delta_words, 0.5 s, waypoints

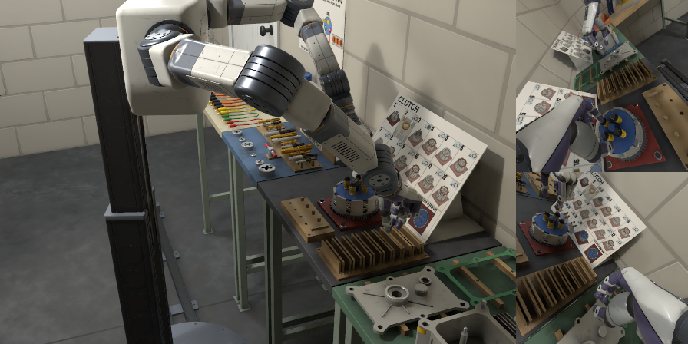R 292 725 1111, 0 100 0, 72 0 69, 10, tips 15 34 124, 23 59 125, 6 59 126, -10 40 66, -21 39 59. L 243 730 1443, -1 100 2, -52 -2 85, 24, tips 15 -20 125, 15 -74 126, 7 -44 74, -9 -40 65, -21 -39 59. Base. Camera 1746, -1 46 89, 100 2 0

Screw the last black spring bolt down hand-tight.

R up 1t501500500r500500500l501500499 L left 81 up 40 away 58 tipnear 1 ccw 20 open 16t500511500i500490500m500500499l500500500 B500500500
